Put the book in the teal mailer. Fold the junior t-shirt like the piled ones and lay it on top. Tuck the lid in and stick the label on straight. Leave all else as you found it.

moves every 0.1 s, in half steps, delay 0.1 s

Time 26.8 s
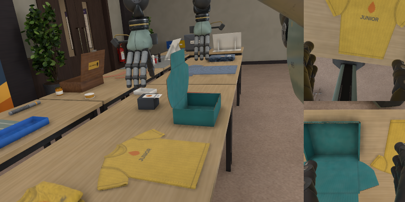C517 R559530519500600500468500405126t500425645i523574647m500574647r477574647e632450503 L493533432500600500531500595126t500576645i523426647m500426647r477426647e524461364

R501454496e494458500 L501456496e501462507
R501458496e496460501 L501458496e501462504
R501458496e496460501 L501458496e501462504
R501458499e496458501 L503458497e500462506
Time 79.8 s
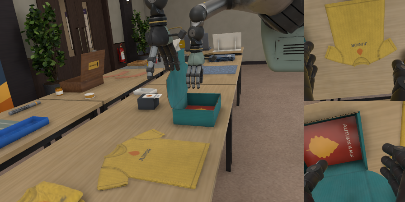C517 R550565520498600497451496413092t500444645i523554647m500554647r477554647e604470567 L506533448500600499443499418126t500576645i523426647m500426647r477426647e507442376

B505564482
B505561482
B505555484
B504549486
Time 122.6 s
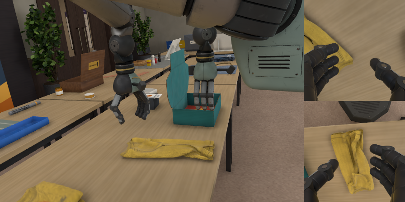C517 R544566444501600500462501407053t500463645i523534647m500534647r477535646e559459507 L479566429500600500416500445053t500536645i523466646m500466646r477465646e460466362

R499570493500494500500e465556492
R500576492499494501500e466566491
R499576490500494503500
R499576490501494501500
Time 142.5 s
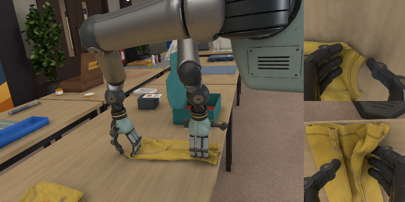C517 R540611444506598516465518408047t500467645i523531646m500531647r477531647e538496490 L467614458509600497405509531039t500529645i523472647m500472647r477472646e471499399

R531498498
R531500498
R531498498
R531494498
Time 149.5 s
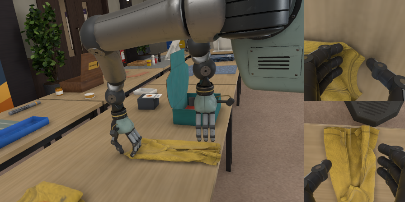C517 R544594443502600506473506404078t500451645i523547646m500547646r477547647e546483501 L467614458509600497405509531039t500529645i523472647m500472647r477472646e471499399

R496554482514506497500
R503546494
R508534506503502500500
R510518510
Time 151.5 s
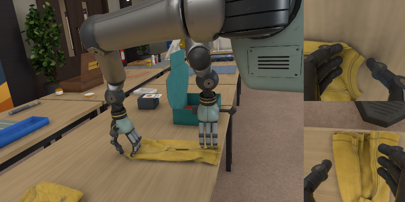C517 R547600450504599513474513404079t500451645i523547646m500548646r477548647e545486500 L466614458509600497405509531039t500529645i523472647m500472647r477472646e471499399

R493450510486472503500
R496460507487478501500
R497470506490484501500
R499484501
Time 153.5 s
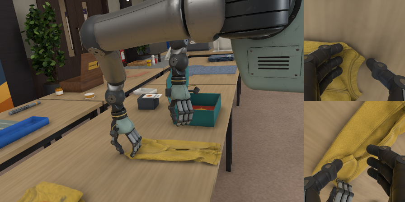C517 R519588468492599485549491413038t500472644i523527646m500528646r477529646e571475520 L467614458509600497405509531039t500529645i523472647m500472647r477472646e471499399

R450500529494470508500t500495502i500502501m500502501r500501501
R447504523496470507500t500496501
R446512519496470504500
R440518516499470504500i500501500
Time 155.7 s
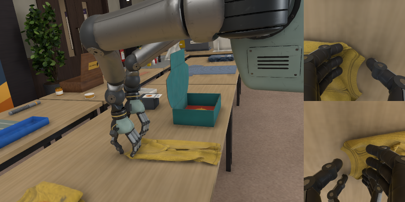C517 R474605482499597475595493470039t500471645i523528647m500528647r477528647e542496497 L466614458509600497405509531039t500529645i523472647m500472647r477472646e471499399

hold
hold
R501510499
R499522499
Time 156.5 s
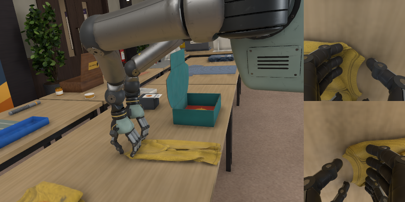C517 R473611482499597475595493470039t500471645i523528647m500528647r477528647e541500494 L466614458509600497405509531039t500529645i523472647m500472647r477472646e471499399

R503514497
hold
hold
hold
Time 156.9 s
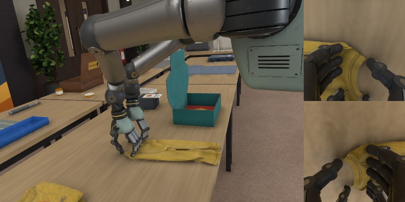C517 R473613482499597475595493470039t500471645i523528646m500528647r477528647e540504493 L467614458509600497405509531039t500529645i523472647m500472647r477472646e471499399

R507504499t500502500i500499501m500498500r500498500 L504498499t500499500i500502500m500502500r500501500
R510502496t500505500i500496501m500495500r500494500 L510498496t500496500i500505500m500505500r500504500
R514502495t500505500m500495500 L511500495r500504500
R516504493t500505500i500496501m500495500r500494500 L511500495t500496500i500505500m500505500r500504500
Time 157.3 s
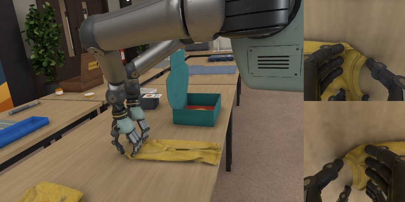C517 R474613482499597475595493470034t500473645i523525646m500525647r477524647e541504493 L468614458509600497405509531034t500528645i523475646m500475646r477474646e471498398

R514502495t500505500i500497501m500495500r500494500 L513500496t500496500i500505500m500505500r500504500
R514502495t500505500i500497501m500495500r500494500 L513498496t500496500i500505500m500505500r500504500
R513502493t500505500i500498501m500495500r500494500 L513498496t500496500i500505500m500505500r500504500
R513502493t500505500i500498502m500495500r500494500 L511498497t500496500i500504500m500504500r500504500
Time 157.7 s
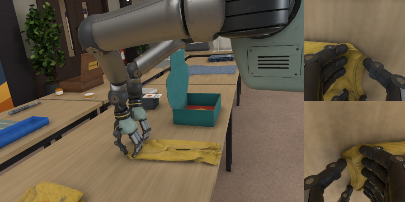C517 R476613481499597475595493470022t500479645i523516645m500519647r477517647e542503496 L470614457509600497405509531024t500523644i523481646m500481646r477479646e470498398

R511502495t500505500i500499502m500495500r500494500 Lt500496500i500504500m500504500r500504500
Rt500505500i500499502m500495500r500494500 Lt500496500i500504500m500504500r500504500
Rt500505500i500499502m500495500r500494500 Lt500496500i500504500m500504500r500504500
Rt500505500i500498502m500495500r500494500 Lt500496500i500504500m500505500r500504500
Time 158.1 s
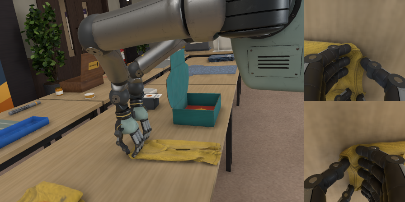C517 R477613481499597475595493470011t500484645i523511645m500513647r477511647e543502498 L471614457509600497405509531015t500519644i523486646m500486646r477484646e470498397

Rt500506500m500495500r500494500 Lt500496500i500504500m500505500r500504500
Rt500506500i500497501m500494500r500494500 Lt500496500i500504500m500505500r500504500
Rt500506500i500502501m500494500r500494500 L501500499t500496500i500505500m500505500r500504500
Rt500506499m500494499r500495499 Lt500496500i500505500m500505500r500504500
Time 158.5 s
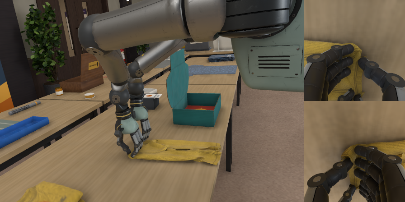C517 R478613481499597475595493470001t500489645i523509646m500508647r477504647e543502498 L471614457509600497405509531006t500515645i523491646m500491647r477488646e470498398

Rt500507499m500493499 Lt500496500i500505500m500505500r500504500
Rt500507497i500498500m500494498r500496498 Lt500496500i500505500m500506500r500504500
Rt500518490i500492497m500488494r500491495 Lt500495500i500505500m500506500r500505500
Rt500528483i500486495m500482491r500486493 Lt500495500i500505500r500505500
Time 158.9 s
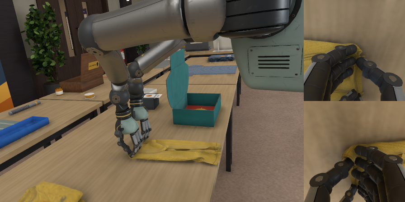C517 R477613481499597475595493470000t500491646i523509646m500508648r477499646e543502498 L471614457509600497405509531000t500512645i523496647m500495648r477493646e470498398

Rt500530480i500486494m500479490r500487493 Lt500494500r500505500
R501502499t500528482 Lt500498499m500504498r500505500
Rt500523484i500496498r500497498 Lt500486493i500507496m500511495r500506497
Rt500522485 Lt500476486i500513493m500516492r500511494
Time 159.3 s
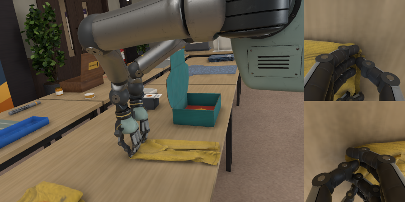C517 R477613481499597475595493470000t500499642i523496640m500512649r477486639e543503498 L471614457509600497405509531000t500511646i523499647m500496648r477498647e470498397

Lt500470481i500515491m500520489r500513492
Lt500474484i500510495
Lt500478485r500505497
Lt500481487i500501500r500501500
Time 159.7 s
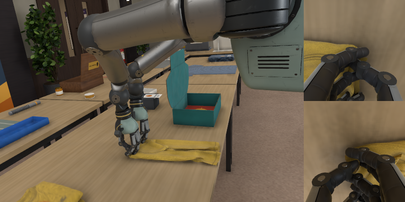C517 R477613481499597475595493470000t500499642i523495640m500512649r477486639e543503498 L471614457509600497405509531000t500500641i523514639m500492649r477511639e470498397

hold
R504500499 L503500497
R506494497 L504492499
R510484496 L507484499t500481487r500501500
R511472495 L511472497
R514464495500500503500 L516466496501500501500
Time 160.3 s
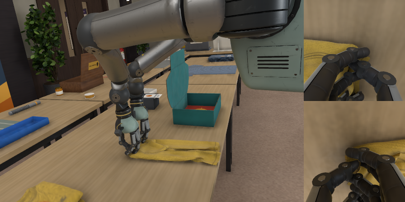C517 R478612480499597475595493470000t500499642i523495640m500513649r477486639e544501499 L471612457509600497405509531000t500499641i523514639m500491649r477511640e470497397

R520462492501500504500 L519464493501500504500t500481487
R526464492501500504500 L524466491501500504500r500501500
R528468492501500504500 L524466491501500504500t500480487r500502500
R527470493 L524468491501500504500t500507504i500482508m500506497r500484507
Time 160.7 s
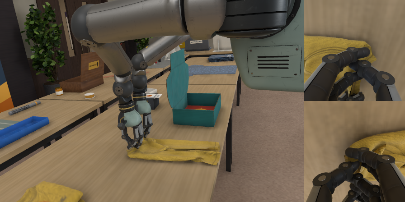C517 R482605479496597476595496470000t500500642i523495640m500513650r477486639e549496505 L475605456506600498405507531000t500499641i523514639m500490650r477512640e468492394

R521474493501500501500 L520474492501500504500
R513478493m500473488 L514478492
R509488495 Lt500503501
hold
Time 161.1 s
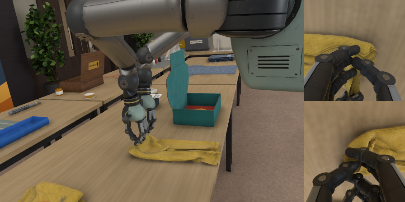C517 R486599478495597477595498470000t500500642i523495640m500513650r477486639e554491510 L479600454503600499405504531000t500504645i523499646m500490649r477498646e467488392

Lm500505498
L503498500i500499500
Lt500495497i500502499m500507497r500502499
R501498499500500503500 Lt500489495i500505498m500510496r500505498
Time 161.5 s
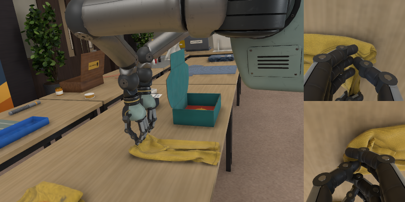C517 R486599478495597477595498470000t500500642i523495640m500513650r477486639e554491510 L479599454504600499405504531000t500506645i523497647m500492648r477496646e466488392

Lt500486493i500507497m500512495r500507497
Lt500487493
Lt500495497i500499500m500509496r500499500
Lt500497498m500509496
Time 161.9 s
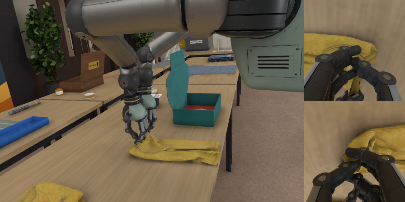C517 R486599478494597477595499470000t500500642i523495640m500513650r477486639e554491511 L479599454504600499405504531000t500502644i523502644m500491649r477502644e467488392

Lt500494497i500498500m500511495r500499500
Lt500487493i500503498m500514494r500504498
Lt500485491i500505497m500515493r500505497
Lt500486492i500504498r500504498
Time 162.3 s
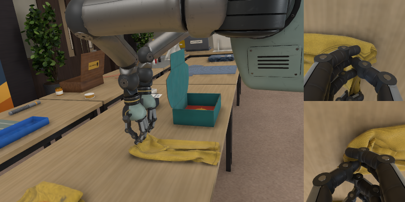C517 R486599478494597477595499470000t500500642i523495640m500513650r477486639e554491511 L479599454504600499405504531000t500503644i523501644m500491648r477501644e467488392

Lr500502500
Lt500486492m500517493r500501500
Lt500489494m500516494r500500501
Lt500492495i500498501m500514494r500498501
Lt500493496m500514494
Lt500494497i500497502m500513495r500498501
Lt500491495i500500501m500515494r500500499
Lt500491495m500514494r500500499
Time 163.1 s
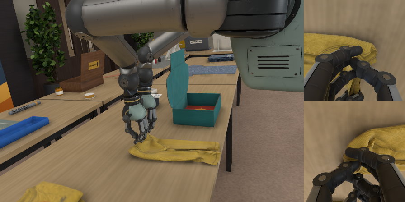C517 R486599478494597477595499470000t500500642i523495640m500513650r477486639e554491511 L479599454504600499405504531000t500501643i523503644m500490649r477504643e467488392

Lt500492496i500500499m500513495r500499501
Lm500514495r500499501
Lt500491495m500514494
Li500500501r500501499
Lt500490494i500501500m500515494
hold
Lt500491495m500514494
Lt500490494m500515494r500501500
Lt500489494i500501500
hold
Lt500491495i500499500m500514494r500499500
Lt500494497i500498501m500513495r500498501
hold
Lt500491495i500500501m500514494r500500501
Lt500493496i500499500m500513494r500499500
Lt500495497i500499500m500512495r500499500
Lt500495498
Lt500490494i500502499m500515494r500502499
Lt500489494
Lt500490494i500502499
hold
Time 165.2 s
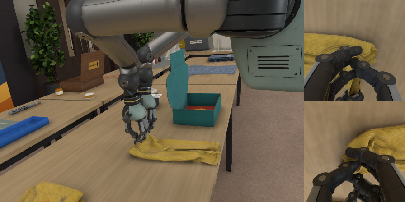C517 R486599478494597477595499470000t500500642i523495640m500513650r477486639e554491511 L479599454504600499405504531000t500500642i523504643m500490649r477504643e467488392

Lt500492495i500499500m500514494r500500501
Lt500491495i500499500
hold
Lt500492496
hold
Lt500493497i500500501r500499500
Li500499501m500513495
Lt500494497i500499501m500512495r500498500
Lt500497499i500497501m500511496r500497501
Lt500497498i500498501
Lt500495497i500499500r500499500
Lm500512495
Lt500491495i500502499m500514494r500502499
Lt500488493i500504498m500515493r500504498
hold
L494500500500500497500t500497497i500495501m500508496r500495501
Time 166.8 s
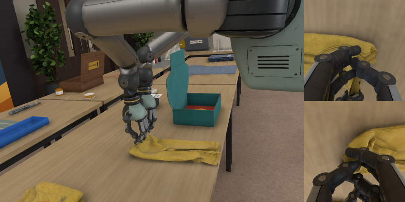C517 R486599478494597477595499470000t500500642i523495640m500513650r477486639e554491511 L479599454504600499405504531000t500501643i523502644m500490649r477502644e467488392

L489502503499500496500t500516502i500481503m500492498r500481503e507502510
L479502507497500491500t500530503i500468504m500488498r500468504e508502514
L474500511497500489500i500474502m500481499
L472500511496500487500t500521501i500482501r500482501
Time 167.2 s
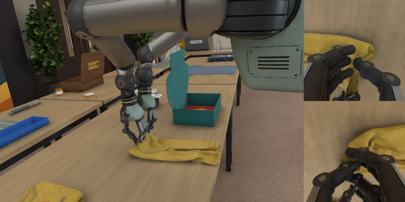C517 R486599478494597477595499470000t500500642i523495640m500513650r477486639e554491511 L477600455508600498405508531010t500512644i523487646m500484647r477487646e467488393

L473504509495500489500m500490500
L476510509497500491500i500496500
L484518507499500496500
L489522505
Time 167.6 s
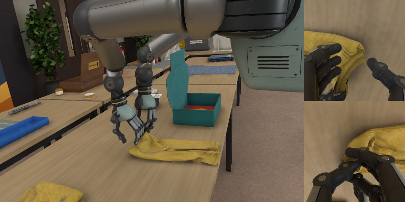C517 R486599478494597477595499470000t500500642i523495640m500513650r477486639e554491511 L471601458516599495406517531044t500532645i523470647m500469647r477470647e469491397

L493526507
L496530504500500500500
L499530501
L501528499
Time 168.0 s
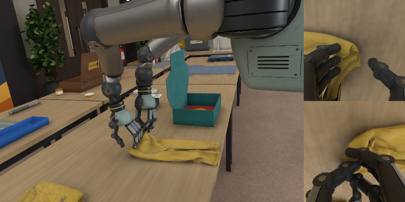C517 R486599478494597477595499470000t500500642i523495640m500513650r477486639e554491511 L469607460517598494406518531046t500533645i523469647m500469647r477469647e472496400

L501526499
L501524496
L501518496
L500508497
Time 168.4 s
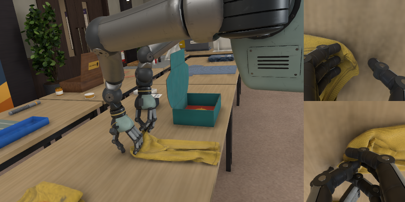C517 R486599478494597477595499470000t500500642i523495640m500513650r477486639e554491511 L469613460517598494407518531046t500533645i523469647m500469647r477469647e473500402

hold
R501500499 Lt500502501
Lt500503501
Lt500501501i500502500m500502500r500502500
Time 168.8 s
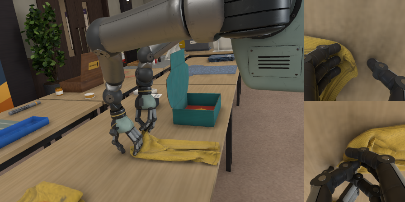C517 R486599478494597477595499470000t500500642i523495640m500513650r477486639e554491511 L468614460516599495406517531044t500531644i523469647m500469647r477469647e473500402

L509504497t500497501i500505500m500505500r500506500
L513504496t500496501i500505500m500506500
L516504496i500505500m500506500r500506500
L517504495t500495500i500505500m500506500r500506500
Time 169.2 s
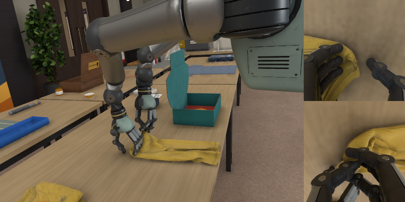C517 R486599478494597477595499470000t500500642i523495640m500513650r477486639e554491511 L469614460516599495406516531038t500529645i523473647m500473647r477474647e473500402

L517504495t500495500i500505500m500506500r500506500
L516506496t500495500i500505500m500506500r500506500
L516506496t500496500i500505500m500506500r500506500
L517506495t500496500i500505500m500506500r500506500
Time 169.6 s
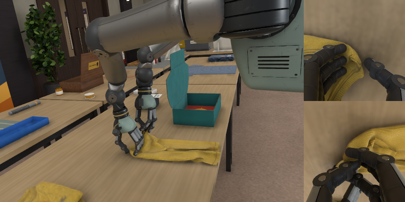C517 R486599478494597477595499470000t500500642i523495640m500513650r477486639e554491511 L471614460516599495406516531027t500525645i523479647m500480647r477481647e473500401

L513504493t500496501i500505500m500506500r500506500
L509504495t500496501i500505500m500506500r500506500
Lt500496501i500505500m500506500r500506500
Lt500495500i500505500m500506500r500506500
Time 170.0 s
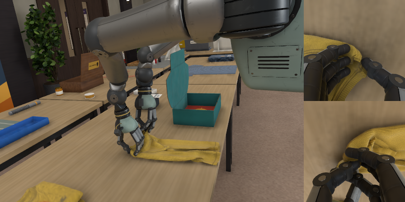C517 R486599478494597477595499470000t500500642i523495640m500513650r477486639e554491511 L472614460516599495406517531016t500521645i523485647m500487647r477488647e473500401

Lt500494500i500505500m500506500r500506500
Lt500494500i500505500m500507500r500506500
Lt500495500i500506500m500507499r500506499
Lt500494500i500506500m500508499r500506500
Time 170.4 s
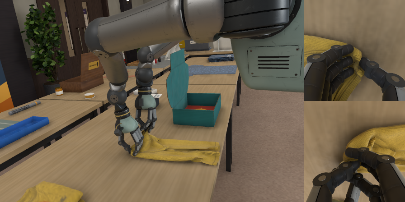C517 R486599478494597477595499470000t500500642i523495640m500513650r477486639e554491511 L473614460516599495406517531007t500516645i523490647m500491648r477494647e473500401

Lt500494499i500506499m500503498r500505499
Lt500493499i500506499
Lt500494498i500502499m500507498r500504499
Lt500484492i500507496m500513495r500509495
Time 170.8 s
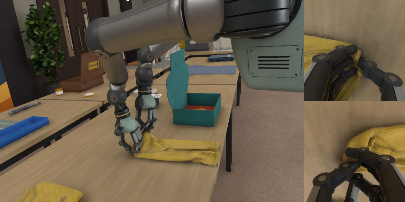C517 R486599478494597477595499470000t500500642i523495640m500513650r477486639e554491511 L473614460517598495406517531004t500513646i523497647m500491648r477498647e473500401

Lt500475486i500512494m500519492r500515493
Lt500471482i500514493m500521490r500516491
Li500510495r500512493
hold
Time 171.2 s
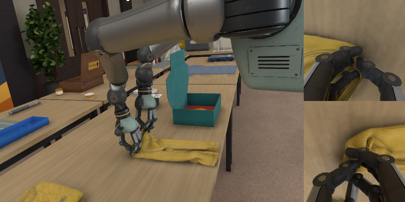C517 R486599478494597477595499470000t500500642i523495640m500513650r477486639e554491511 L473614460517598494407518531000t500509644i523507641m500491648r477507643e473500401

Lt500475484m500523490r500507496
Lt500478486
L504496496
L506488494
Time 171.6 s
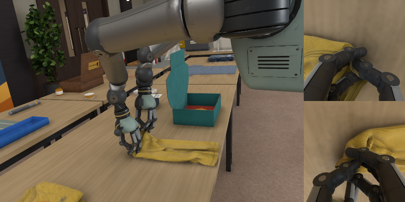C517 R486599478494597477595499470000t500501642i523495640m500513650r477486639e554491511 L473614460517598494406518531000t500504642i523510639m500488649r477513639e473500401

L506474492
L509462489501500504500t500484490m500528488
L513458488504500507500m500528487
L519462485504500510500
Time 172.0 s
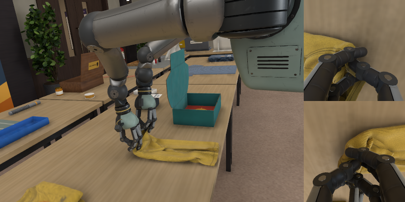C517 R486599478494597477595499470000t500501642i523495640m500514650r477486639e554491511 L474608458515599495406516531000t500499639i523510639m500486650r477514639e471497399

L520464483503500511500m500529487
L520468486504500513500t500486491
L517474486504500510500
L514480486501500507500
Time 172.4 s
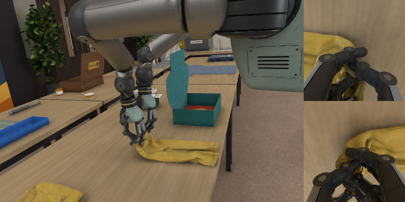C517 R486599478494597477595499470000t500501641i523495640m500514650r477486639e554491511 L478601455506600498405506531000t500498639i523510639m500486651r477514639e467490393

L510490490501500504500i500501500
L504496496
L501498499
Lt500486491
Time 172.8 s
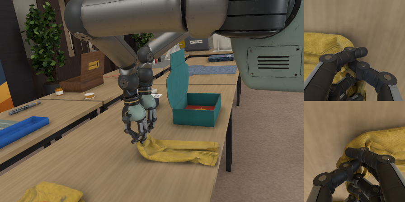C517 R486599478494597477595499470000t500501641i523495640m500514650r477486639e554491511 L479599454504600499405504531000t500498639i523511639m500486651r477514639e466488391

hold
Rt500518487 Lm500530487
hold
Lt500485490i500501500
Lm500531486
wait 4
Li500501500
Lt500484490
hold
hold
Lt500484489i500501500
hold
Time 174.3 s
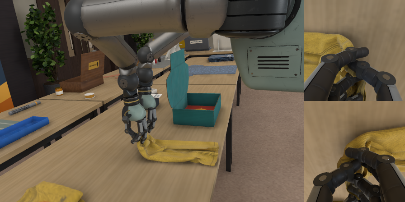C517 R486599478494597477595499470000t500502641i523495640m500514650r477486639e554491511 L479599454504600499405504531000t500497640i523513639m500485651r477514639e466488391

R506494497 L507494496
R514488495 L514488495t500483489e501492501
R523478492501500501500 L521480493500500503500t500481488e503486503
R530472491503500503500 L528472492501500504500e503478503
